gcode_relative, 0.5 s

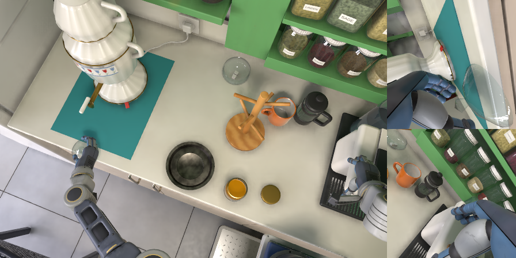R 497 101 1249, 0 0 -100, 100 0 0, 81, tips 13 -10 103, 18 89 104, 3 89 105, -11 90 102. L 340 881 1031, 26 79 -56, -96 28 -5, 51, tips 13 -8 105, 18 -71 105, 3 -72 105, -10 -70 102. Camera 242 433 2065, 28 11 -95, 36 -93 0

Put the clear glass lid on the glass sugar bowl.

T2 G91 G1 X0.4 Y1.2 Z-4.2 A0.0 B0.0 C0.0 S39.7
T2 M100 (thumb) 0.0 -12.1 0.8
T2 M100 (index) 0.0 10.0 0.8
T2 M100 (middle) 0.0 8.4 0.2
T2 M100 (ring) 0.0 7.8 0.0
